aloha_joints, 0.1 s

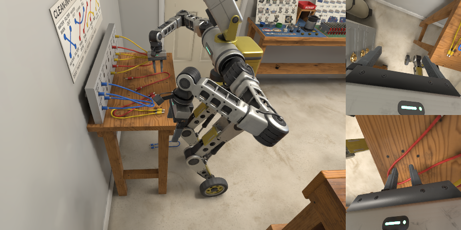R joints 66 76 -76 126 89 -81 -37, 324 -266 846, -6 16 -98, 99 -7 -7, 30. L joints 118 91 -94 124 -83 100 -146, 337 380 1011, 20 0 -98, 0 -100 0, 110. Torso joints 356. Base. Camera 442 920 1590, -14 -71 -69, -99 15 4
[2.051, 1.583, -1.642, 2.160, -1.455, 1.750, -2.555, 1.00, 1.159, 1.321, -1.334, 2.194, 1.548, -1.413, -0.645, 0.28, 0.356, 0.000, 0.000, 0.000]

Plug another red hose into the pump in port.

[2.054, 1.580, -1.639, 2.158, -1.452, 1.754, -2.554, 1.00, 1.166, 1.302, -1.329, 2.159, 1.533, -1.301, -0.376, 0.28, 0.354, 0.000, 0.000, 0.000]
